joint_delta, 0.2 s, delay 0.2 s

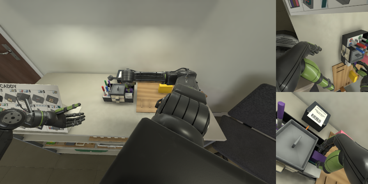R joints 3 71 -13 117 31 -90 90, 395 -473 98, 0 0 -100, 49 -87 0, 21, tips 14 27 124, 24 63 126, 6 64 125, -10 42 56, -22 42 51. L joints 63 10 -65 74 92 -72 110, 464 -144 183, -43 -88 -20, -28 -8 96, 96, tips 15 12 123, 21 -106 124, 4 -106 125, -13 -107 122, -28 -104 102. Torso joints 451. Base. Head -58 47. Camera 64 -69 620, 36 -58 -73, -85 -53 0

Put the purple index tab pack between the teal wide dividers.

R498499498500498501501511t500494500i500507500m500506500r500500501l500499502 L500501500502500500501500t500500500i500500500m500500500 B500500500
